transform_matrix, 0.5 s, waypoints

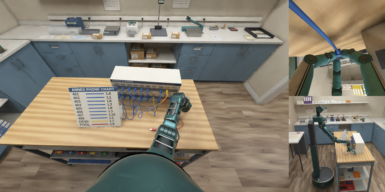R 641 -314 46, 69 -34 -64, 72 42 55, 12, tips 0 -10 152, 15 9 154, -14 8 152. Base. Head 0 50. Camera 107 0 758, 64 0 -77, 0 -100 0
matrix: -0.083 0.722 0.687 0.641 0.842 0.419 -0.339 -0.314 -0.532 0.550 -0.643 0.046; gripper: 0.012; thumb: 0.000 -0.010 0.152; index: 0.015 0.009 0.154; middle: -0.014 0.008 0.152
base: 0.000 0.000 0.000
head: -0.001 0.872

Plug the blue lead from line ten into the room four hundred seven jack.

matrix: -0.042 0.695 0.717 0.624 0.976 0.184 -0.121 -0.318 -0.216 0.695 -0.686 0.102; gripper: 0.000; thumb: 0.000 0.000 0.147; index: 0.004 0.002 0.148
base: 0.000 0.000 0.001
